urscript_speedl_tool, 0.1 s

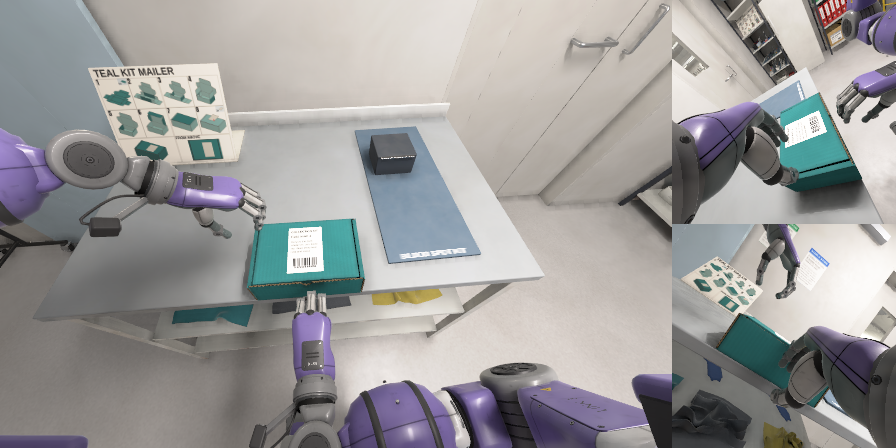R -56 511 137, -5 79 62, -6 -62 78, 37, tips 15 21 124, 21 73 125, 4 73 125, -12 73 122. L -180 381 263, 10 99 4, -94 11 -32, 44, tips 15 -17 125, 21 -76 125, 4 -76 125, -13 -77 121. Base. Head 0 54. Camera 1372, 0 81 58, 100 0 0

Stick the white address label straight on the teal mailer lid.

speedl(in_tool([0.000, 0.000, 0.000, 0.00, 0.00, 0.00]), a=5) # right
rq_move(159) # right
set_thumb([0.000, 0.000, 0.000]) # right
set_index([0.000, 0.000, 0.000]) # right
set_middle([0.000, 0.000, 0.000]) # right
set_ring([0.000, 0.000, 0.000]) # right
speedl(in_tool([-0.100, 0.147, -0.055, 0.07, -0.01, -0.30]), a=5) # left
rq_move(137) # left
set_thumb([0.000, 0.000, 0.000]) # left
set_index([0.000, 0.000, 0.000]) # left
set_middle([0.000, 0.000, 0.000]) # left
set_ring([0.000, 0.000, 0.000]) # left
set_base([0.000, 0.000, 0.00])
set_head([0.00, 0.00])
